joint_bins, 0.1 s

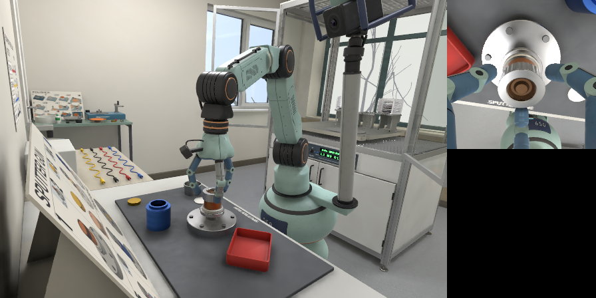R joints -20 13 88 -4 69 131, 455 156 101, -1 -1 -100, -34 -94 1, 60, tips 0 -39 147, 33 19 147, -33 19 146. Torso joints 149. Base. Camera 811 653 351, -59 -77 -23, -80 60 5

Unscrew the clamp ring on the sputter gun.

128 128 128 128 128 140 108 128 128 128 128 128 128 128 128 128 128 128 128 128
